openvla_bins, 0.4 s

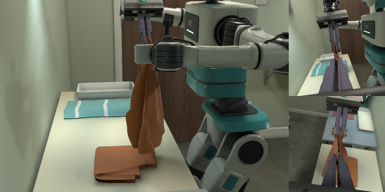R 8 -168 1168, 9 90 -44, -99 4 -12, 5. L 21 -132 1082, -13 -16 98, 99 -4 13, 5. Base. Camera 1344, 0 -95 -30

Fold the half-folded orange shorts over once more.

128 135 131 138 128 129 4 127 140 132 142 128 132 0 128 128 128
